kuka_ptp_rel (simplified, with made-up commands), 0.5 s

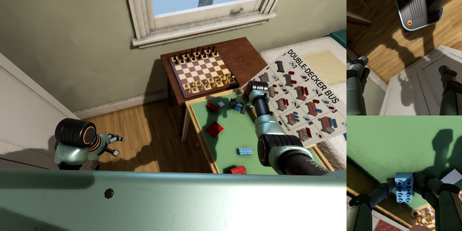R joints 27 12 49 10 -66 -82, 586 -362 32, 20 -4 -98, 26 96 1, 32, tips 0 -25 145, 12 27 147, -12 23 147. L joints -26 12 141 11 -114 -11, 258 258 196, 0 0 -100, -93 36 0, 126, tips 0 75 145, 12 -74 147, -12 -74 147. Torso joints 835. Base. Camera 115 2 817, 46 1 -89, 2 -100 0

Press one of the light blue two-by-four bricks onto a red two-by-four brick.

R: PTP_REL {A1 -0.07, A2 0.00, A3 0.15, A4 -0.01, A5 -0.06, A6 0.03}
R: GRIP(11.4)
R: SET_thumb({thumb_x 0.0, thumb_y 19.3, thumb_z -6.3})
R: SET_index({index_x 0.0, index_y -8.6, index_z -4.3})
R: SET_middle({middle_x 0.0, middle_y -17.7, middle_z -5.0})
L: PTP_REL {A1 -0.05, A2 0.13, A3 0.03, A4 0.12, A5 0.05, A6 0.11}
